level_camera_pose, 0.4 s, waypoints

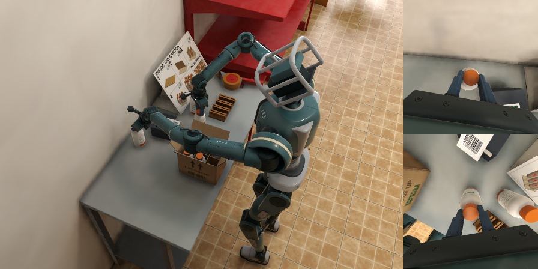R -27 1429 1311, 0 100 0, -46 0 89, 32. L -353 1428 1208, -48 82 31, 54 0 84, 33. Base. Camera 2432, -1 78 63, 100 1 0
R493857578500600500454500589032 L412857552452582531554500584033 B500500500

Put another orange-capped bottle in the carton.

R493857578500600500454500589011 L414846551452582531554500584024
